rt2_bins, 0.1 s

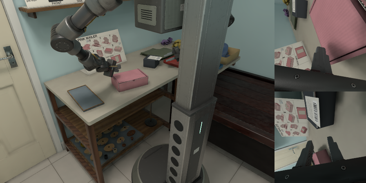R 463 -376 105, 70 57 -42, -27 -34 -90, 34. L 483 90 126, 40 -74 -54, -19 51 -84, 0. Base. Camera -575 685 676, 69 -50 -52, -60 -80 -3

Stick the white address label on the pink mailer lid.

0 132 119 126 138 130 127 176 131 124 128 132 147 143 255 128 128 128
